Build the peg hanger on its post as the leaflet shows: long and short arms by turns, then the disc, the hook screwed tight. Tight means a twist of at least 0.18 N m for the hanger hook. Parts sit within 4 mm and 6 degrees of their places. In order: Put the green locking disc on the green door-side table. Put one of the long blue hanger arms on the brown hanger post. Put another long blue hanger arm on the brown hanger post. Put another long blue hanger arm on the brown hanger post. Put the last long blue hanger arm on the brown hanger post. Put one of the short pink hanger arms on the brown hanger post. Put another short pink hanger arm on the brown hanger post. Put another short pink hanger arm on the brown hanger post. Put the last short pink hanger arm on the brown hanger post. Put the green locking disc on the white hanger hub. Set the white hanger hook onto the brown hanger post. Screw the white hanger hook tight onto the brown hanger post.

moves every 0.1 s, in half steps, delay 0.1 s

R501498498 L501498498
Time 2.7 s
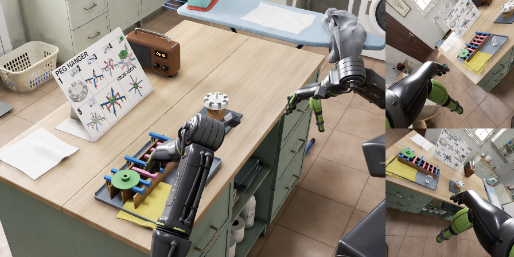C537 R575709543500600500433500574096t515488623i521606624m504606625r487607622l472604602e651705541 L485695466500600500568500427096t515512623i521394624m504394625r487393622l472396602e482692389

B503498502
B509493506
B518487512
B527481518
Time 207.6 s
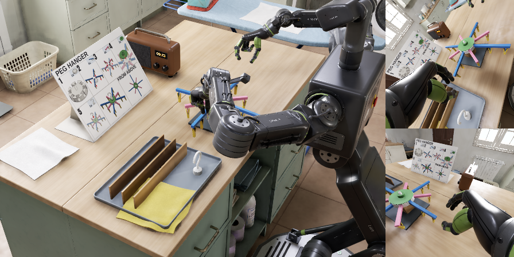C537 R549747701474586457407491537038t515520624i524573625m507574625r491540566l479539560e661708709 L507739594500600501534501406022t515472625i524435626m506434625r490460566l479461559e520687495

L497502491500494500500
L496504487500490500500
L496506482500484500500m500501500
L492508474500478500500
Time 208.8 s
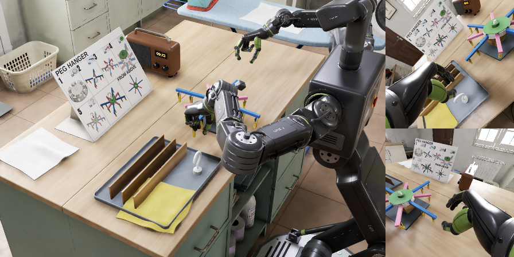C537 R549747701474586457407491537038t515520624i524573625m507574625r491540566l479539560e661708709 L502746581500600501572501430020t515470625i524436626m506435625r490460566l479461559e524694486

L491524467500472500500
L491532473500476500500
L492538480500482500500
L497534489499490501500
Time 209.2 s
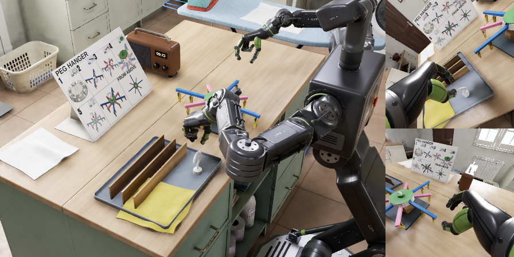C537 R549747701474586457407491537038t515520624i524573625m507574625r491540566l479539560e661708709 L499751574500600501584501446019t515470625i523437626m506436625r490460566l479461559e526697484

L500528494499496501500i500499500
L503520497
L501512499500500500500
hold
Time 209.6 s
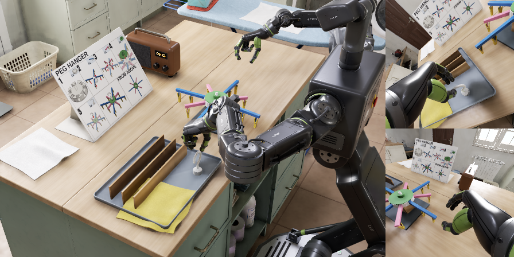C537 R549747701474586457407491537038t515520624i524573625m507574625r491540566l479539560e661708709 L499758573499600501587501450019t515470625i524436626m506436625r490460566l479461559e526699484

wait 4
L503498500
hold
hold
hold
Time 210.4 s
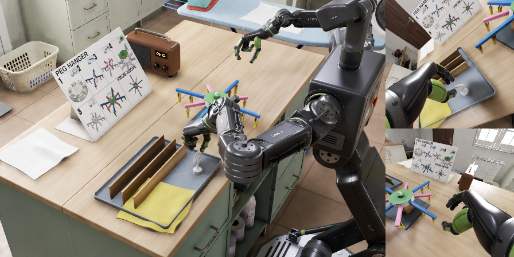C537 R549747701474586457407491537038t515520624i524573625m507574625r491540566l479539560e661708709 L499759573500600501587501450019t515470625i524436626m506436625r490460566l479461559e525699484

L501500499
L502502496500498500500
L500506494
L502508496
L501510499
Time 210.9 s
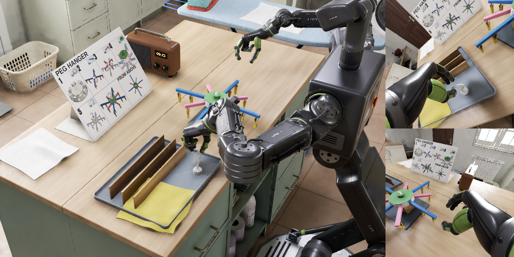C537 R549747701474586457407491537038t515520624i524573625m507574625r491540566l479539560e661708709 L499760573500600500587501451019t515470625i524436626m506436625r490460566l479461559e525699484

L501512499
L503510497
L503508497
L501506499
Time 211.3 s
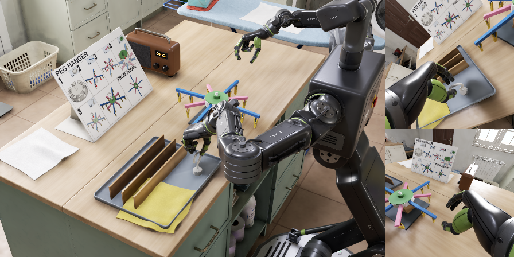C537 R549747701474586457407491537038t515520624i524573625m507574625r491540566l479539560e661708709 L499762573500600500587500451019t515470625i524436626m506436625r490460566l479461559e525700484

L500504500
hold
hold
L500500497
L500502497
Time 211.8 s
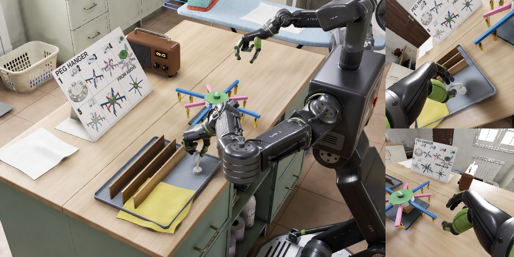C537 R549747701474586457407491537038t515520624i524573625m507574625r491540566l479539560e661708709 L499764573500600500587500451019t515470625i524436626m506436625r490460566l479461559e525700485

hold
hold
hold
Lt500495500i500506500m500505500
hold
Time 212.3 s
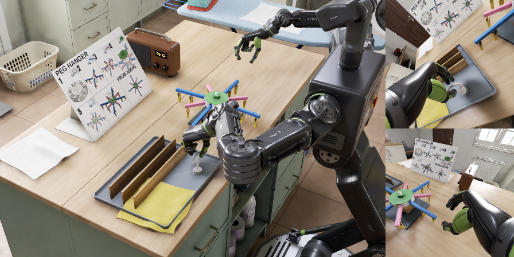C537 R549747701474586457407491537038t515520624i524573625m507574625r491540566l479539560e661708709 L498764573500600500587500451019t515470625i524436626m506436625r490460566l479461559e525700485

Lt500495500i500506500m500505500
Lt500495500i500506500m500505500
Lt500495500i500506500m500505500
Lt500495500i500506500m500505500
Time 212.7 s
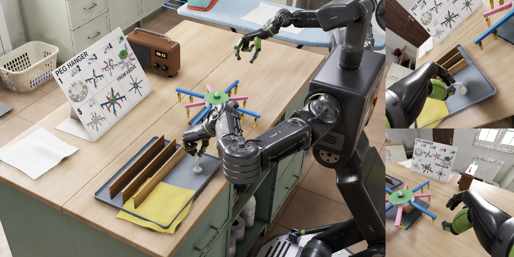C537 R549747701474586457407491537038t515520624i524573625m507574625r491540566l479539560e661708709 L498764573500600500587500451006t515464625i524444626m506443625r490460566l479461559e525700485

Lt500497499i500502499m500501500
Lt501492497i499504498m500502498r500500499l500499499
Lt501488495i499505497m499504497r500500497l500500498
Ll501500497
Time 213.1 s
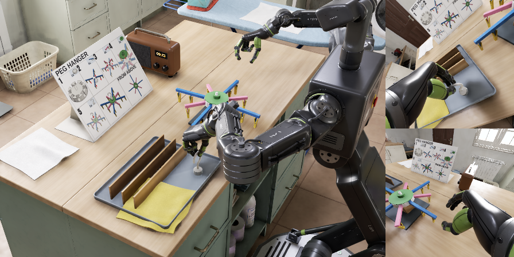C537 R549747701474586457407491537038t515520624i524573625m507574625r491540566l479539560e661708709 L498764573500600500587500451004t515463625i524445626m507444626r490460566l479461559e525700485

Li499506498m499505498r500500497l501500497
Lm500505498r500500497
Lr500500497l500500498
Lr500500497l500500498
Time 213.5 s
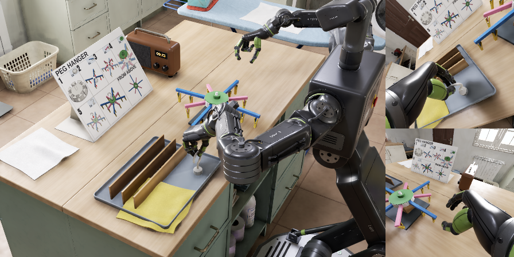C537 R549747701474586457407491537038t515520624i524573625m507574625r491540566l479539560e661708709 L498764573500600500587500451002t515462624i524446626m506444625r490460562l479461555e525700485

hold
Lt502485495i498507497m499507497r500499497l500499498
L501496499t502484495i497508497
L501494499r500499498
L503490497t502483494r500499498l500499499
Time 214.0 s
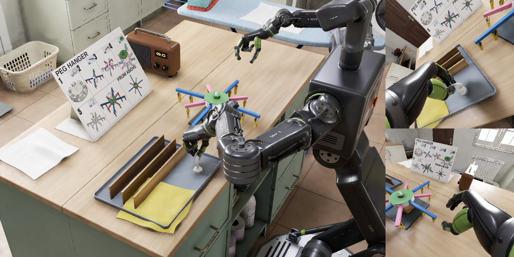C537 R549747701474586457407491537038t515520624i524573625m507574625r491540566l479539560e661708709 L498764573500600500587500451002t515462624i524446625m506445625r490459558l479460553e525700485

L503488497
L503486497
L503488497t502484494m500507497r499499499l500499499
L501492499
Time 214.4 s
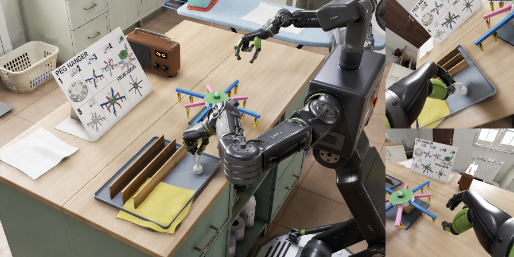C537 R549747701474586457407491537038t515520624i524573625m507574625r491540566l479539560e661708709 L499762572500600501587501451002t515462624i523446626m506445625r490458556l479459551e525700484

L501494499
hold
hold
hold
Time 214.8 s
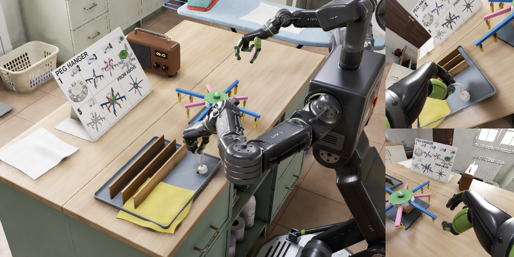C537 R549747701474586457407491537038t515520624i524573625m507574625r491540566l479539560e661708709 L499761572500600500587500451001t515461624i523446626m506444625r490457556l478458551e525700484

L501492499
L501486499
L501476499
L501466499
L500452497
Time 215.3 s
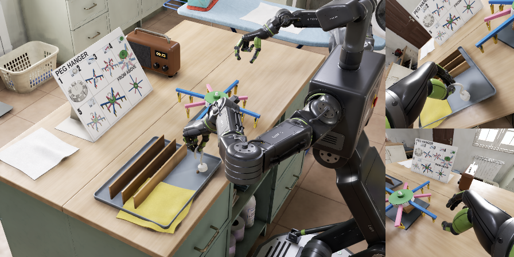C537 R549747701474586457407491537038t515520624i524573625m507574625r491540566l479539560e661708709 L499758572500600501587501451001t515461624i523446626m506444625r490457556l478458551e526700484

L500440497
L501432501500498500500
L503430511500496500500
L508434523501494501500
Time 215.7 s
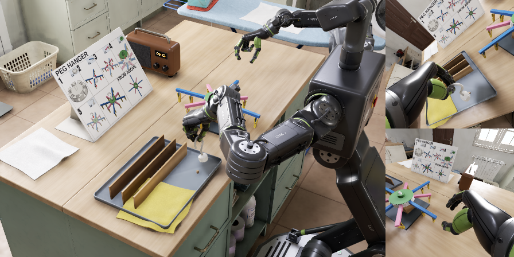C537 R549747701474586457407491537038t515520624i524573625m507574625r491540566l479539560e661708709 L498746572499600501587501451001t515461624i523446626m506444625r490457556l478458551e527697483

R501498499 L515440533501490504500
L519450546501484504500t502486495i499509496m500508496
L518462557501480504500
L518478566503476506500e466436590
